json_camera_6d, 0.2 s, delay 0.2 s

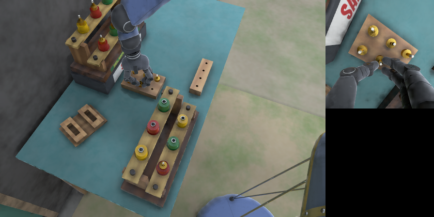R -103 -120 1087, 6 50 87, 99 -13 0, 7, tips 0 -14 177, 15 16 178, -15 15 178. Base. Camera 944, 2 -50 -86
{"arm": {"position": [-0.103, -0.120, 1.087], "rotation": [-0.112, -0.859, 0.499, 0.992, -0.127, 0.003], "gripper": 0.007, "thumb": [0.000, -0.014, 0.177], "index": [0.015, 0.016, 0.178], "middle": [-0.015, 0.015, 0.178]}, "base": [0.000, 0.000, 0.000]}

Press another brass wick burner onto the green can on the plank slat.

{"arm": {"position": [-0.103, -0.120, 1.087], "rotation": [-0.112, -0.860, 0.499, 0.992, -0.127, 0.003], "gripper": 0.000, "thumb": [0.000, -0.011, 0.177], "index": [0.015, 0.014, 0.177], "middle": [-0.015, 0.007, 0.178]}, "base": [0.000, 0.000, 0.000]}
